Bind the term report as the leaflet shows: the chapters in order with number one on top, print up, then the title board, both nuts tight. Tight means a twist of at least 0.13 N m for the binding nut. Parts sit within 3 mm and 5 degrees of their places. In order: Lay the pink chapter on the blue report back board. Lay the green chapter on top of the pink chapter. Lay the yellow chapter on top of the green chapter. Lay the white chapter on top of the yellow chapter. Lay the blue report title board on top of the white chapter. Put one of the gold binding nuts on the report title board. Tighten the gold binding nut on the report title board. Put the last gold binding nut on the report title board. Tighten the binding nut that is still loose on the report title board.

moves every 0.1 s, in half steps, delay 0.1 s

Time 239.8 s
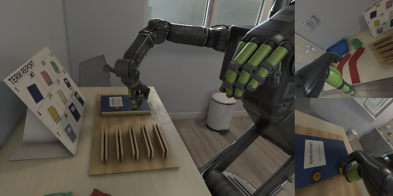C525 R492600451500600501550499586000t507543621i523556624m506557624r490543555l479541551e511526488 L548528337501600500592499539096t515512623i521394624m504394625r487393622l472396602e618529317

R498514502498534500500
R498514500498526500500
hold
hold
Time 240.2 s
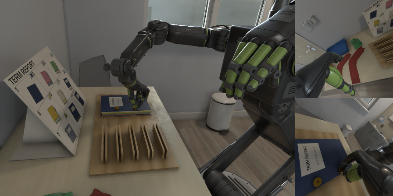C525 R492600451500600502564499577000t506543620i523555623m506557624r490543555l479541551e511527489 L548528337501600500592499539096t515512623i521394624m504394625r487393622l472396602e618529317

R498514500496520501500
R498514500496536501500
R498514500496526499500
R498514500498510500500
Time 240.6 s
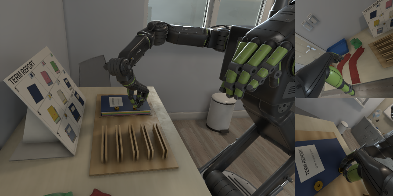C525 R492600451500600501574499567000t506543620i523555623m506557624r490543555l479541551e511528490 L548528337501600500592499539096t515512623i521394624m504394625r487393622l472396602e618529317

R498514500498502500500
hold
Rl500501500
R498508500t510504499i499499500m500497498r500499502l500500501
R498504500t508493502i500506501m500504500r500498506l500499503
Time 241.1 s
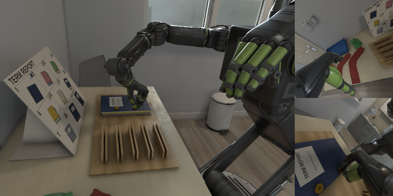C525 R492600451500600501577499564000t506543620i523555623m506557624r490543555l478542551e511528490 L548528337501600500592499539096t515512623i521394624m504394625r487393622l472396602e618529317

R498502500t506483504i501513502m501511502r500499506l500499505
R498500502t507482504i501513502m501512502r500498508l500499504
Rt505482503i500512502
R501498504498496500500t503493501i500504501m500503500l500500502
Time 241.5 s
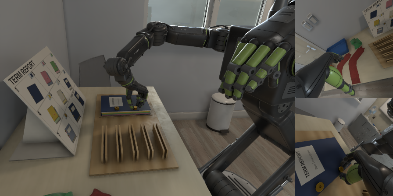C525 R492601451500600501577499564025t514527624i524567625m507567625r490540564l478540556e511528490 L547529337501600500592499539096t515512623i521394624m504394625r487393622l472396602e618529317

R501496504498474500500t501499500i499500500
R500498502500450502500t499502500l500500502
R502498502500426502500
R502498502500410500500i500499500
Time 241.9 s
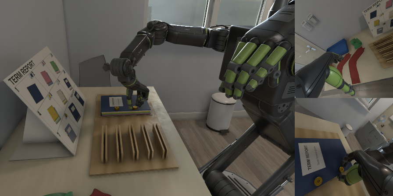C525 R492601451500600500558500582030t515524625i523569626m506569625r490540566l478540558e511527490 L548528337501600500592499539096t515512623i521394624m504394625r487393622l472396602e619529317

R502500502500404500500t500501500l501499501
R500500502502404502500e503468506
R501500504502404502500
R501498504500404500500
